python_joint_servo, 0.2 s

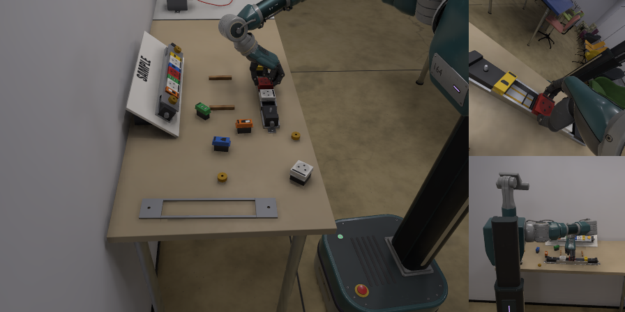R joints 77 63 -98 81 -78 105 23, 411 -384 44, -2 1 -100, -100 8 2, 40, tips 15 21 124, 24 75 125, 6 76 124, -11 43 56, -22 41 51. Torso joints 639. Base. Camera 670 647 744, -11 -70 -70, -99 14 2
arm.servo_j([1.345, 1.092, -1.707, 1.407, -1.353, 1.834, 0.398])
arm.gripper.move(0.040)
arm.move_thumb(0.015, 0.021, 0.124)
arm.move_index(0.024, 0.075, 0.125)
arm.move_middle(0.006, 0.076, 0.124)
arm.move_ring(-0.011, 0.043, 0.056)
arm.move_little(-0.022, 0.041, 0.051)
torso.move(0.639)
base.move(0.000, 0.000, 0.000)

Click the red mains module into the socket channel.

arm.servo_j([1.338, 1.089, -1.710, 1.403, -1.360, 1.822, 0.395])
arm.gripper.move(0.042)
arm.move_thumb(0.015, 0.019, 0.124)
arm.move_index(0.024, 0.076, 0.125)
arm.move_middle(0.006, 0.076, 0.125)
arm.move_little(-0.021, 0.041, 0.051)
